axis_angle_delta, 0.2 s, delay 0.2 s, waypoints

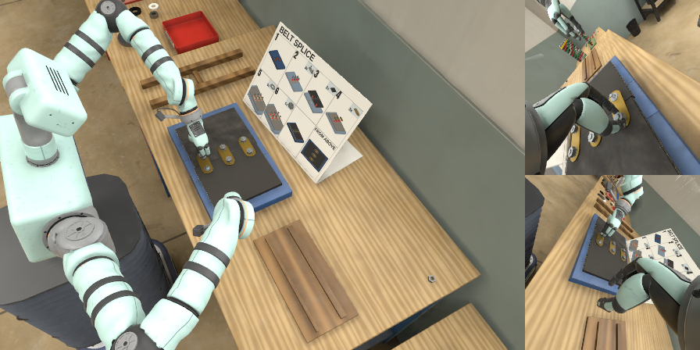R 432 -266 999, 0 0 -100, 41 91 0, 17, tips 13 19 105, 12 60 106, 5 36 62. L 449 15 908, 1 -1 -100, -14 99 -1, 6, tips 13 -24 104, 13 -50 105, 5 -37 61. Base. Camera 290 -717 1887, 25 50 -83, 90 -44 0

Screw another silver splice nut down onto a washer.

right position: 0.0 0.0 0.0; rotation: -0.82 -0.11 -0.57 0.4; gripper: 1.7; thumb: 0.0 0.0 0.0; index: 0.1 0.0 0.0; middle: 0.0 0.0 0.0
left position: 0.0 0.1 -0.2; rotation: 0.00 0.00 -1.00 6.4; gripper: 0.0; thumb: 0.1 -1.4 -0.4; index: 0.3 1.5 -0.6; middle: 0.0 0.0 -0.4
base: 0.0 0.0 0.0
